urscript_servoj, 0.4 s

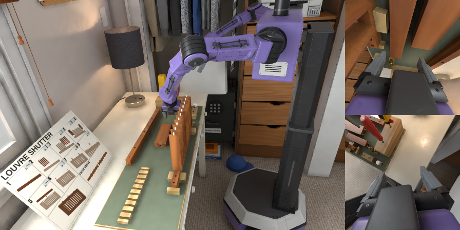R joints 107 64 52 108 -63 -37 -9, 532 -210 201, 32 50 -80, 76 -64 -10, 94. L joints 103 40 34 93 129 29 -69, 514 199 77, 10 -41 -91, 97 24 0, 88. Torso joints 840. Base. Camera 5 1208 746, 40 -77 -50, -91 -41 -9
servoj([1.8604, 1.1137, 0.9096, 1.8858, -1.0972, -0.6452, -0.1564]) # right
rq_move(0) # right
servoj([1.7996, 0.6926, 0.5857, 1.6186, 2.2439, 0.4991, -1.2122]) # left
rq_move(16) # left
set_torso([0.840])
set_base([0.000, 0.000, 0.0000])

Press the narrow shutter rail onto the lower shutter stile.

servoj([1.8615, 1.1127, 0.9083, 1.8866, -1.1002, -0.6446, -0.1535]) # right
servoj([1.7466, 0.6621, 0.6051, 1.5833, 2.2499, 0.4748, -1.2033]) # left
rq_move(8) # left
set_base([0.000, 0.000, -0.0002])
